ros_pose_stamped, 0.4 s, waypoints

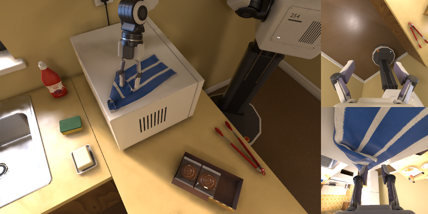R 640 -616 331, 50 5 -87, -10 99 -1, 37. L 563 247 401, 0 0 -100, 0 -100 0, 96. Camera 1034 -418 844, -54 -12 -84, -27 96 4
right_pose: {position: {x: 0.6401, y: -0.6159, z: 0.3310}, orientation: {x: -0.051, y: 0.965, z: 0.011, w: 0.259}}
right_gripper: {position: 0.0370}
left_pose: {position: {x: 0.5630, y: 0.2469, z: 0.4007}, orientation: {x: -1.000, y: 0.000, z: 0.001, w: 0.001}}
left_gripper: {position: 0.0960}

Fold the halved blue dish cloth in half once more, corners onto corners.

right_pose: {position: {x: 0.6465, y: -0.6116, z: 0.3037}, orientation: {x: -0.051, y: 0.964, z: 0.011, w: 0.259}}
left_pose: {position: {x: 0.5639, y: 0.2473, z: 0.4002}, orientation: {x: -1.000, y: 0.000, z: 0.001, w: 0.000}}
